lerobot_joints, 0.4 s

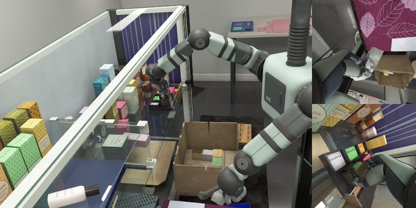R joints 124 7 -14 77 50 -50 47, 467 -464 381, -25 6 -97, -25 -97 1, 45, tips 17 12 105, 17 70 106, 3 68 107, -11 66 102. L joints 138 39 4 104 6 -60 92, 415 225 359, 3 -93 -36, 55 -28 79, 0, tips 8 -38 103, 18 -40 105, 3 -44 108, -10 -38 102. Torso joints 824. Base. Camera 702 966 1093, -11 -88 -46, -98 19 -11
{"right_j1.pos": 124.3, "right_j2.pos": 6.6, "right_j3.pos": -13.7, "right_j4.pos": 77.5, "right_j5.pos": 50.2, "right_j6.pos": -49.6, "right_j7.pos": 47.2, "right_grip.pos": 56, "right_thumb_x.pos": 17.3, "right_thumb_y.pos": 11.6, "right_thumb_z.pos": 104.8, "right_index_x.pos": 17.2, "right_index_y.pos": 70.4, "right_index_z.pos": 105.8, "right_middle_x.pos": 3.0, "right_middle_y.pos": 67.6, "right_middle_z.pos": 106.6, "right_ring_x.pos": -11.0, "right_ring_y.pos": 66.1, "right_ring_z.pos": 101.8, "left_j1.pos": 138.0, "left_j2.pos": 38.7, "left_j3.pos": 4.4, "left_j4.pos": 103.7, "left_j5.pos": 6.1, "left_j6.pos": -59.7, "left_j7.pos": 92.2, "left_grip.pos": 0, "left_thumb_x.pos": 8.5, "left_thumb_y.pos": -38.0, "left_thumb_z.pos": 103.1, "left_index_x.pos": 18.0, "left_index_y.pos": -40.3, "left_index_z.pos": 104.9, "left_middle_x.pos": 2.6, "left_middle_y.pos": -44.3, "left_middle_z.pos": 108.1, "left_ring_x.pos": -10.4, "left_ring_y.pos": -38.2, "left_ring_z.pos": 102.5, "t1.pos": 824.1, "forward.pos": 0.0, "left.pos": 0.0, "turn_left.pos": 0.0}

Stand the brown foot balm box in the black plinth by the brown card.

{"right_j1.pos": 126.4, "right_j2.pos": 9.0, "right_j3.pos": -11.5, "right_j4.pos": 81.1, "right_j5.pos": 49.3, "right_j6.pos": -45.2, "right_j7.pos": 49.9, "right_grip.pos": 37, "right_thumb_x.pos": 16.4, "right_thumb_y.pos": 46.4, "right_thumb_z.pos": 94.7, "right_index_x.pos": 17.4, "right_index_y.pos": 58.6, "right_index_z.pos": 104.9, "right_middle_x.pos": 3.8, "right_middle_y.pos": 49.0, "right_middle_z.pos": 101.4, "right_ring_x.pos": -10.7, "right_ring_y.pos": 62.2, "right_ring_z.pos": 101.4, "left_j1.pos": 137.9, "left_j2.pos": 38.7, "left_j3.pos": 4.4, "left_j4.pos": 103.6, "left_j5.pos": 6.1, "left_j6.pos": -59.8, "left_j7.pos": 92.3, "left_grip.pos": 0, "left_thumb_x.pos": 16.0, "left_thumb_y.pos": -64.2, "left_thumb_z.pos": 88.7, "left_index_x.pos": 15.3, "left_index_y.pos": -23.6, "left_index_z.pos": 96.3, "left_middle_x.pos": 4.5, "left_middle_y.pos": -29.1, "left_middle_z.pos": 99.5, "left_ring_x.pos": -10.4, "left_ring_y.pos": -38.4, "left_ring_z.pos": 102.4, "t1.pos": 824.1, "forward.pos": 0.0, "left.pos": 0.1, "turn_left.pos": 0.0}
